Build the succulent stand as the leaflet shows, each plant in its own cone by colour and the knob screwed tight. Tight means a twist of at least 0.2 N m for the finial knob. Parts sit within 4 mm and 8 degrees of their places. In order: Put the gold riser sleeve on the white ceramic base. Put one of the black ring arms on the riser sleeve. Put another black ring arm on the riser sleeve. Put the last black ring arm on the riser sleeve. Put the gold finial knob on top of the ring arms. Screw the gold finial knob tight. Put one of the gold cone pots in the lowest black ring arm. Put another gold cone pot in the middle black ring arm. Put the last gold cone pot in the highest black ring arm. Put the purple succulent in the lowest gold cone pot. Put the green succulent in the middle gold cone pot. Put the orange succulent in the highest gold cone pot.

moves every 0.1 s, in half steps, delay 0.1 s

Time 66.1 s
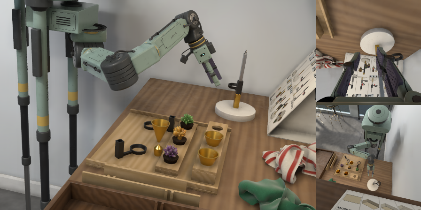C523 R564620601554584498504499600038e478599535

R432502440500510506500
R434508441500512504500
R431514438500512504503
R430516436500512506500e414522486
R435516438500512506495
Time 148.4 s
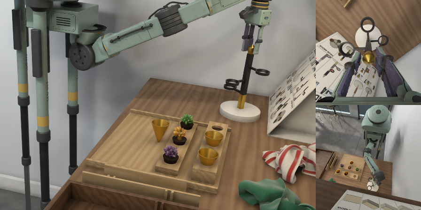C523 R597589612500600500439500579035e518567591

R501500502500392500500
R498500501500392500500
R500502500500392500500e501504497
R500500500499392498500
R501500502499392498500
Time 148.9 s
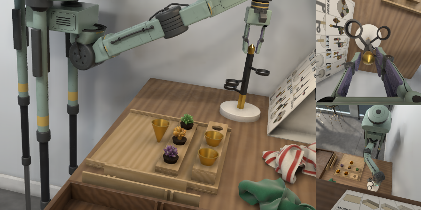C523 R597589612500600500400500492035e518568591

R501500502500392500500e501500502
R500502500500392500500
R498500501500392500500e498498501
R500500500500394500500
R500498500500392500500e499498503
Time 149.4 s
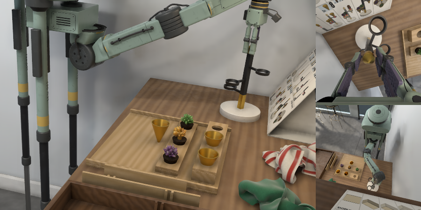C523 R597589612500600500453500412035e518568591

R500500500500416500500
R500500500500458500500
R500500500
hold
hold
R500500500500500500484
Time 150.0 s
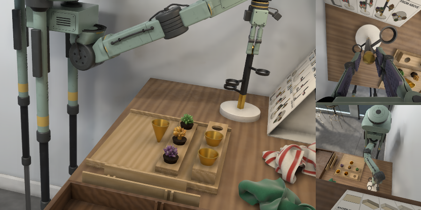C523 R597589612500600500499500400035e519568591

hold
hold
hold
hold
hold
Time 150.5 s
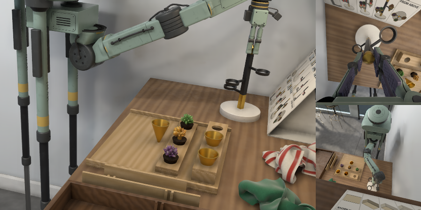C523 R597589612500600500499500400025e519568591

R501500502500516500500
R501498502500544500500
R501498502500566500500e498494501
R501498502500572500500
R501498502500572500500
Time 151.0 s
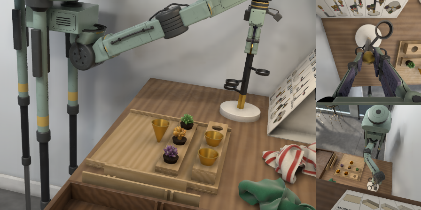C523 R597589612500600500466500406025e518568591

R500498500500572500500
R500498500500558500500e496494502
R500498500500528500500
hold
hold
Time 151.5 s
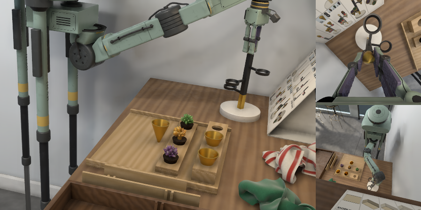C523 R597589612500600500428500431025e518567591

R500498500500530500500
R500500500500560500500
R500500500500572500500
R500500500500572500500e497494503
R500500500500570500500
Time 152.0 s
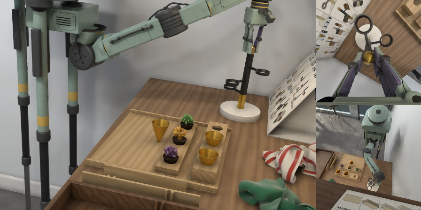C523 R597589612500600500406500466025e518567591

R500500500500566500500
R500498500500542500500
hold
hold
hold
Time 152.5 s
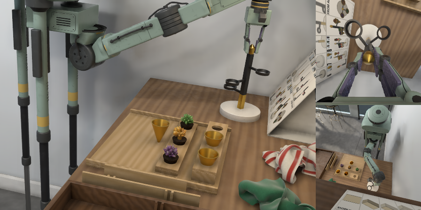C523 R597589612500600500400500503025e518567591

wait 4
R500496500500530500500
R500496500500560500500e497492503
R500496500500572500500
R500496500500574500500
R500496500500572500500
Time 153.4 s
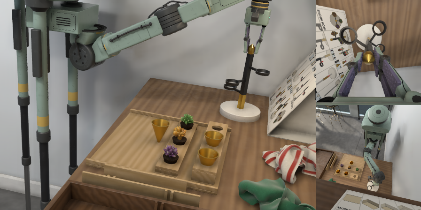C523 R597589612500600500410500543025e517566591

R498496501500566500500e497492503
R498496501500542500500
hold
R500496500500502500500
hold
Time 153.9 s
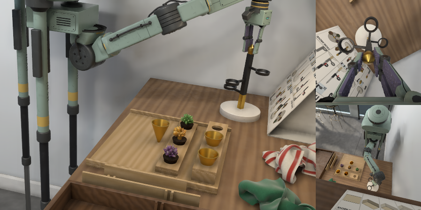C523 R597589612500600500433500574025e517565591

hold
R498496501500530500500
R497496499500560500500
R497496499500572500500
R497496499500572500500e498492505
R500496500500572500500
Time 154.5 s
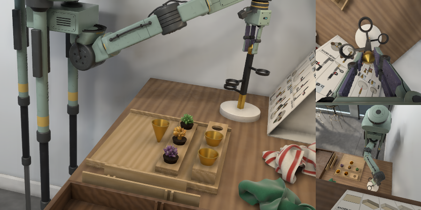C523 R597589612500600500462500593025e517565591

R500496500500566500500
R500496500500540500500
R500496500500516500500
hold
hold
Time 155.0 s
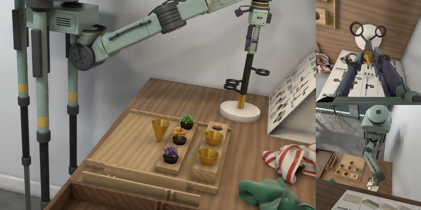C523 R597589612500600500507500600025e516564592

R498496501500528500500e497492499
R498496501500558500500
R498496501500570500500
R498496501500572500500
R498496501500570500500e495492504
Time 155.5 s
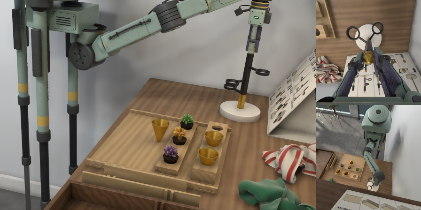C523 R597589612500600500540500592025e516563592

R498496501500566500500
R498496501500542500500
hold
hold
R498496501500500500500
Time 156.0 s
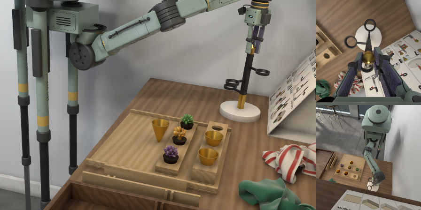C523 R597589612500600500576500565025e515562592

hold
R498496501500506500500
R498496501500530500500
R498496501500556500500
R498496501500568500500e496492506
R498496501500570500500
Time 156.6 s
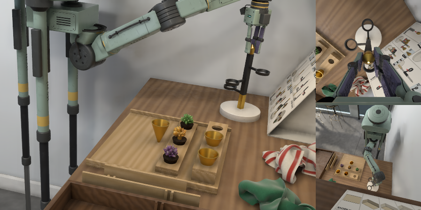C523 R597589612500600500588500547025e515562592

R498496501500570500500
R498496501500568500500
R498496501500544500500
R498496501500516500500
hold
